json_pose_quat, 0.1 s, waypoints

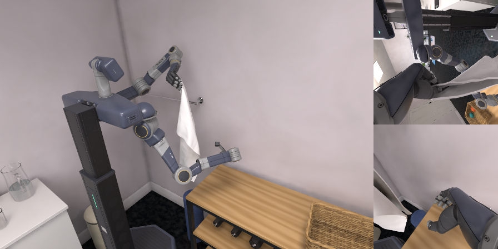R 463 -353 162, -16 62 -77, 97 26 0, 50, tips 15 15 124, 21 79 125, 4 79 125, -12 80 122, -27 82 109. L 371 -197 654, -10 -76 -65, 97 -23 12, 0, tips 17 -41 125, 22 -52 126, 3 -49 125, -12 -47 122, -28 -49 110. Camera -544 -1021 999, 68 60 -42, 63 -78 -8
{"right": {"position": [0.463, -0.353, 0.162], "rotation": [0.269, -0.574, -0.745, -0.206], "gripper": 0.050, "thumb": [0.015, 0.015, 0.124], "index": [0.021, 0.079, 0.125], "middle": [0.004, 0.079, 0.125], "ring": [-0.012, 0.080, 0.122], "little": [-0.027, 0.082, 0.109]}, "left": {"position": [0.371, -0.197, 0.654], "rotation": [0.302, 0.727, 0.543, -0.293], "gripper": 0.000, "thumb": [0.017, -0.041, 0.125], "index": [0.022, -0.052, 0.126], "middle": [0.003, -0.049, 0.125], "ring": [-0.012, -0.047, 0.122], "little": [-0.028, -0.049, 0.110]}}

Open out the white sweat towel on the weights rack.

{"right": {"rotation": [0.267, -0.576, -0.745, -0.205], "gripper": 0.049, "thumb": [0.015, 0.016, 0.124]}, "left": {"position": [0.372, -0.197, 0.654], "rotation": [0.303, 0.724, 0.547, -0.290], "thumb": [0.019, -0.073, 0.108], "index": [0.019, -0.031, 0.117], "middle": [0.005, -0.042, 0.121], "little": [-0.027, -0.050, 0.110]}}
